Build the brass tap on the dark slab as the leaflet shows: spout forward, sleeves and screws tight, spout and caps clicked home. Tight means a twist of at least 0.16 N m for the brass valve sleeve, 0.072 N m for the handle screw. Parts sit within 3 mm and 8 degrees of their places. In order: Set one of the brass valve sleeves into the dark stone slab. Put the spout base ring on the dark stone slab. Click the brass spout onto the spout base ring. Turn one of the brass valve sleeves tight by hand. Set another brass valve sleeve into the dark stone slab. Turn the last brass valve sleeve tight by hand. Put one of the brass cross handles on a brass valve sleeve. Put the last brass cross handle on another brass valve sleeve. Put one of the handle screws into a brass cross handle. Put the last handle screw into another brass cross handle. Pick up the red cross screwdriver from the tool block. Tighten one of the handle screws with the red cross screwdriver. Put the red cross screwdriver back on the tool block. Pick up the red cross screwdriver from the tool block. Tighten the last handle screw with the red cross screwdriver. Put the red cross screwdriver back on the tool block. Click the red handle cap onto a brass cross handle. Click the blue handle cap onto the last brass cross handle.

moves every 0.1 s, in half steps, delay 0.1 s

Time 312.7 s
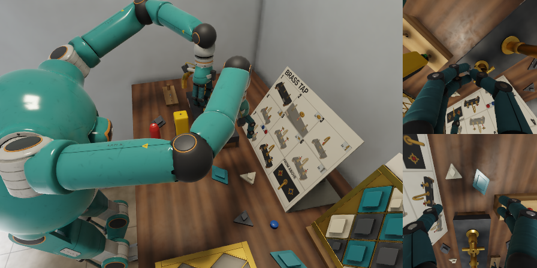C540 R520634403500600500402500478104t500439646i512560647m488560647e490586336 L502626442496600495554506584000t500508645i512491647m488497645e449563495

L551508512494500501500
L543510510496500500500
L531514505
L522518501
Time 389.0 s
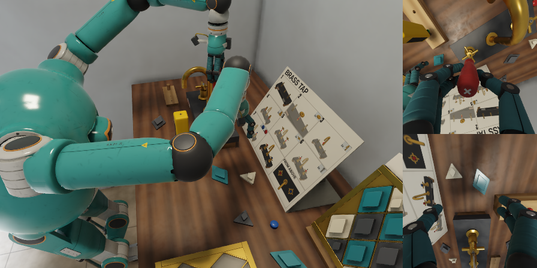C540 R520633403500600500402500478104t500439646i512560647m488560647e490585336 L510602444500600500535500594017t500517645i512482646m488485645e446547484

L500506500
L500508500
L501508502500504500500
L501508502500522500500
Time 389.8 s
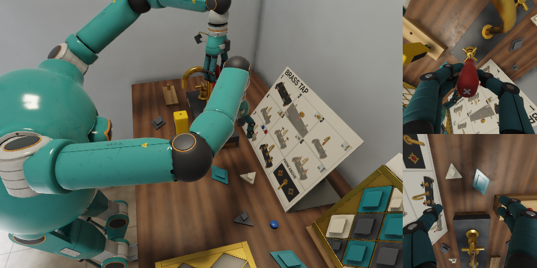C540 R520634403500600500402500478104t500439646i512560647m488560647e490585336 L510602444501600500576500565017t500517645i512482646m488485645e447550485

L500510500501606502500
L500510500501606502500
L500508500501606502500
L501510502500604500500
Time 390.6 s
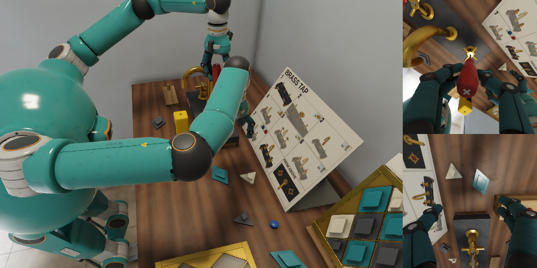C540 R520633403500600500402500478104t500439646i512560647m488560647e490585336 L510602444501600500565499424017t500517645i512482646m488485645e450556487

L500508500501606502500
L500508500500606500500
L502508499500606500500
L500508500501606502500
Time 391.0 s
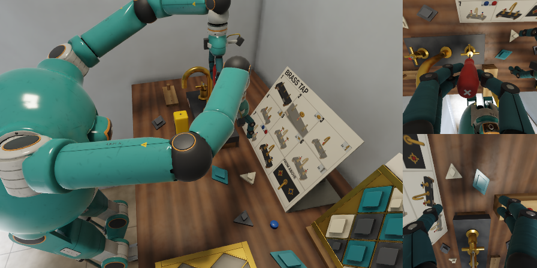C540 R520634403500600500402500478104t500439646i512560647m488560647e490585336 L510602444501600500492500400017t500517645i512482646m488485645e451559488

L500508500501604502500e504510500
L500508500501606502500
L500508500501606502500
L500510500501606502500
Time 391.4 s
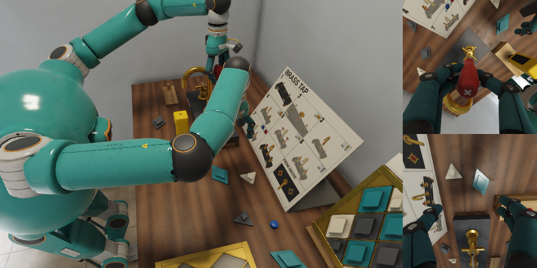C540 R520633403500600500402500478104t500439646i512560647m488560647e490585335 L510602444501600500424500435017t500517645i512482646m488485645e452561488

L501510502500604500500
L500510500501604502500e504510502
L500510500501602502500
L500508500501584502500
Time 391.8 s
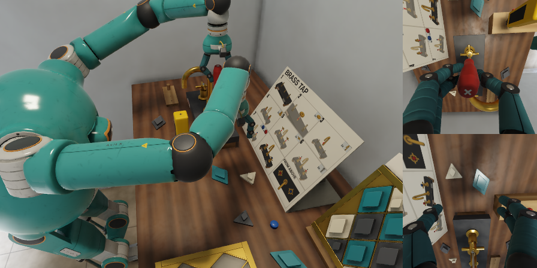C540 R520633403500600500402500478104t500439646i512560647m488560647e490586335 L510602444501600500400501506017t500517645i512482646m488485645e453563489

L501508502501562502500
L501508502501534502500
hold
hold
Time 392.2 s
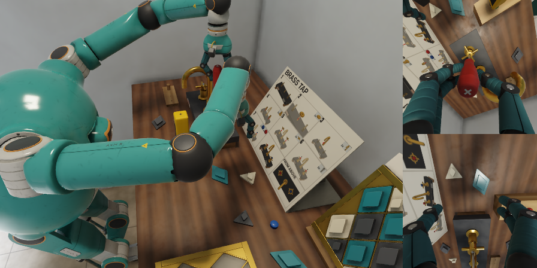C540 R520633403500600500402500478104t500439646i512560647m488560647e490585335 L510602444501600500406501534017t500517645i512482646m488485645e453564489

hold
L500506500
L499502503
L501498502
L500494500
L500492500
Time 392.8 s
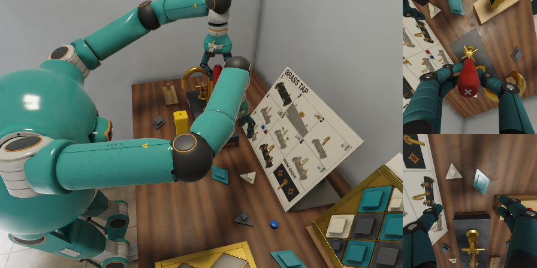C540 R520633403500600500402500478104t500439646i512560647m488560647e490585335 L510602444500600500406500535017t500517645i512482646m488485645e453564488

L500492500500498500500
L500496500500478500500
L499500498500454500500
L500502500500428500500
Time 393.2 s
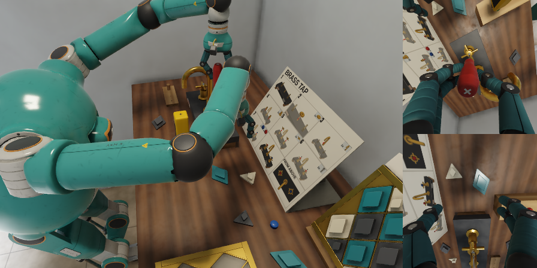C540 R520633403500600500402500478104t500439646i512560647m488560647e490585335 L510601444500600500402500518017t500517645i512482646m488485645e453563488

L500500500500408500500
L500500500500398500500e495486499
L500500500500396500500
L500500500499396498500
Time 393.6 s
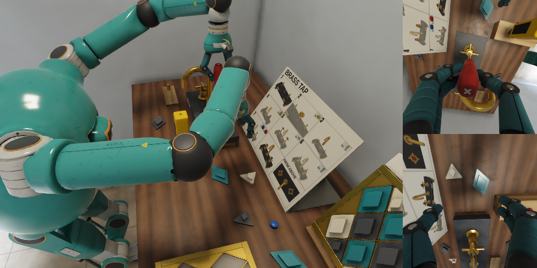C540 R520633403500600500402500478104t500439646i512560647m488560647e490584336 L510600444500600500415500448017t500517645i512482646m488485645e452561488

L500504500498396501500
L500498500500398500500
L500500500500396500500e492484498
L499500498500396500500
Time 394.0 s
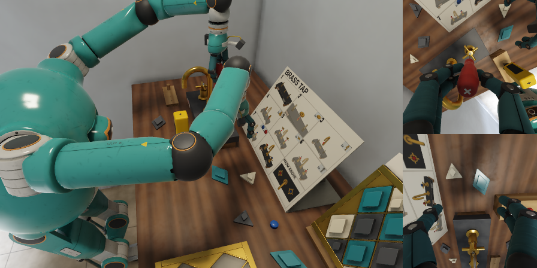C540 R520633403500600500402500478104t500439646i512560647m488560647e490585336 L510601444500600500477500403017t500517645i512482646m488485645e451559487

L498500501500396500500
L500496500499396498500
L501500502500396500500
L500500500500396500500
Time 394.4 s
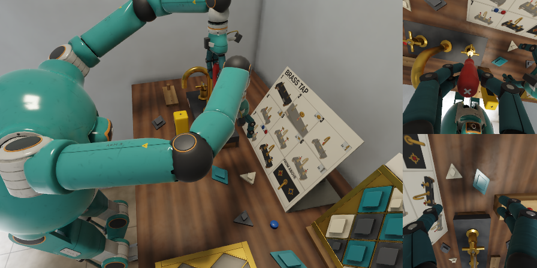C540 R520633403500600500402500478104t500439646i512560647m488560647e490585335 L510601444500600500553500415017t500517645i512482646m488485645e450556487

L499500498500396500500e492482495
L500500500500396500500
L500500500500396500500
L500504500500396500500
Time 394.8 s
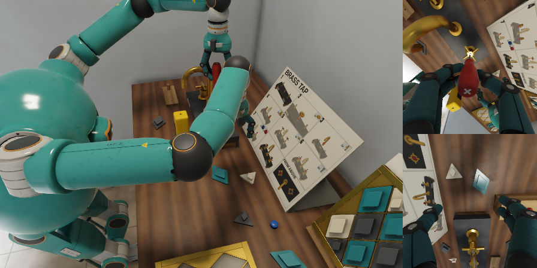C540 R520633403500600500402500478104t500439646i512560647m488560647e490585336 L510601444500600500597500477017t500517645i512482646m488485645e449553486

L500500500500396500500
L500498500500396500500e493482492
L500500500500398500500
L500498500500398500500
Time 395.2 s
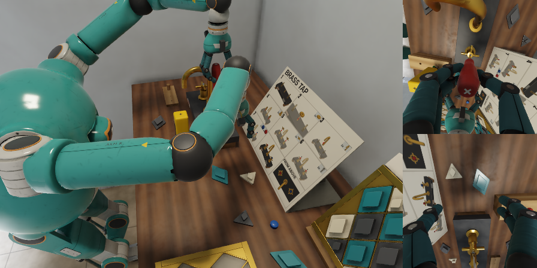C540 R520633403500600500402500478104t500439646i512560647m488560647e490585336 L510601444500600500585499552017t500517645i512482646m488485645e447550485

L500502500498398501500
L500500500500418500500
L501500502500440500500
L500498500500468500500e496490493
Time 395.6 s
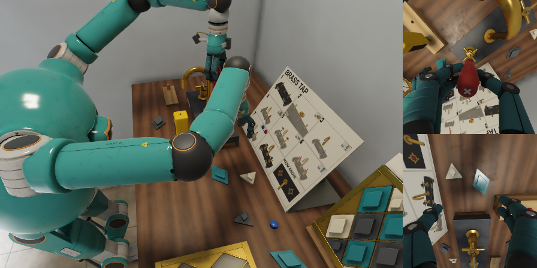C540 R520634403500600500402500478104t500439646i512560647m488560647e490585336 L510601444500600500539500592017t500517645i512482646m488485645e447548484

hold
hold
L500500500
hold
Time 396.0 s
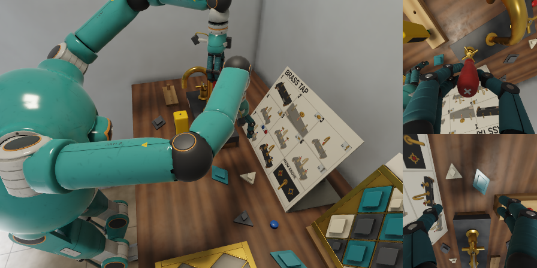C540 R520633403500600500402500478104t500439646i512560647m488560647e490585336 L510601444500600500535500594017t500517645i512482646m488485645e446547483

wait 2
L501500497
hold
L502500499
hold
L500502500
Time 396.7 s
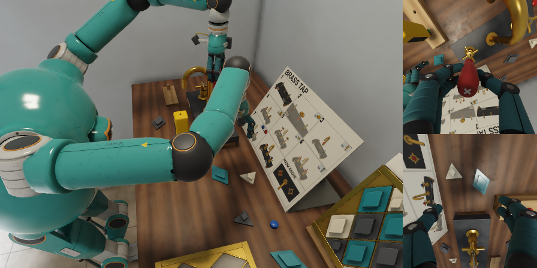C540 R520633403500600500402500478104t500439646i512560647m488560647e490585336 L510601444500600500535500594017t500517645i512482646m488485645e447547483

L500504500
L500506500
L500506500
L500504500
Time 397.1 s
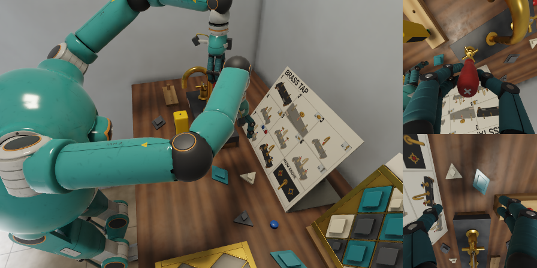C540 R520633403500600500402500478104t500439646i512560647m488560647e490585336 L510602444500600500535500594017t500517645i512482646m488485645e447547483

L500506500
L500508500
L501508502
L501508502
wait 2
L500508500500520500500
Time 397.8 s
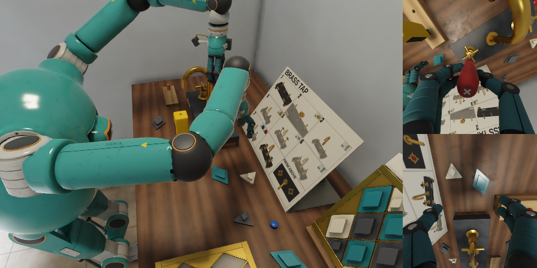C540 R520634403500600500402500478104t500439646i512560647m488560647e490585336 L510602444500600500535500594017t500517645i512482646m488485645e447547483

L500508500500546500500
L501508502500574500500
L501508502501594502500
L501508502501602502500
